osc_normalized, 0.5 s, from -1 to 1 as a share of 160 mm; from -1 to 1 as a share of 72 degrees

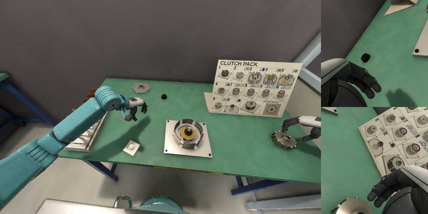R 460 -573 72, 0 0 -100, 81 58 0, 40, tips 15 20 124, 24 74 125, 6 74 125. L 497 153 78, 2 -1 -100, -88 47 -2, 47, tips 15 -16 125, 24 -78 126, 7 -78 126. Base. Camera 136 8 546, 67 7 -74, 10 -100 0

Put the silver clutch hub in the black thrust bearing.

[0.007, -0.016, -0.143, 0.000, 0.000, 0.000, 0.17, 0.000, 0.000, 0.000, 0.000, 0.000, 0.000, 0.000, 0.000, 0.000, 0.000, 0.000, 0.000, 0.000, 0.000, 0.000, 0.02, 0.000, 0.000, 0.000, 0.000, 0.000, 0.000, 0.000, 0.000, 0.000, 0.000, 0.000, 0.000]
